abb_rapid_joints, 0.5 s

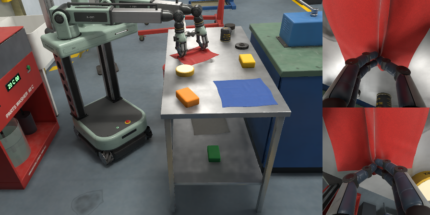R joints -46 86 269 -2 -83 54, 544 326 834, 6 0 -100, 99 -14 6, 0, tips 0 -8 146, 12 5 148, -12 3 147. L joints 32 85 159 -2 -75 -39, 571 506 836, 13 13 -98, -98 14 -11, 0, tips 0 9 146, 12 -4 147, -12 -4 148. Torso joints 614. Camera 1688 -818 1553, -63 52 -57, 67 74 -6
T_ROB_R: MoveAbsJ [-45.9,86.2,269.0,-2.5,-83.4,54.0], vmax, fine, tool0;
T_ROB_R: g_MoveTo 0.0;
T_ROB_R: Set_thumb [0.0,-7.6,145.8];
T_ROB_R: Set_index [11.5,5.2,147.6];
T_ROB_R: Set_middle [-11.5,2.7,146.6];
T_ROB_L: MoveAbsJ [31.8,85.4,159.2,-2.4,-75.4,-39.1], vmax, fine, tool0;
T_ROB_L: g_MoveTo 0.0;
T_ROB_L: Set_thumb [0.0,9.0,146.1];
T_ROB_L: Set_index [11.5,-4.2,147.0];
T_ROB_L: Set_middle [-11.5,-4.0,147.6];
Set_torso [614.2];

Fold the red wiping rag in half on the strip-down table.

T_ROB_R: MoveAbsJ [-45.9,87.3,269.0,-2.5,-84.5,54.0], vmax, fine, tool0;
T_ROB_R: Set_thumb [0.0,2.9,141.3];
T_ROB_R: Set_index [11.5,-4.3,143.6];
T_ROB_R: Set_middle [-11.5,-4.7,143.3];
T_ROB_L: MoveAbsJ [31.8,86.6,157.6,-2.4,-76.6,-39.1], vmax, fine, tool0;
T_ROB_L: g_MoveTo 0.2;
T_ROB_L: Set_thumb [0.0,2.1,143.1];
T_ROB_L: Set_index [11.5,0.6,145.1];
T_ROB_L: Set_middle [-11.5,1.9,144.5];
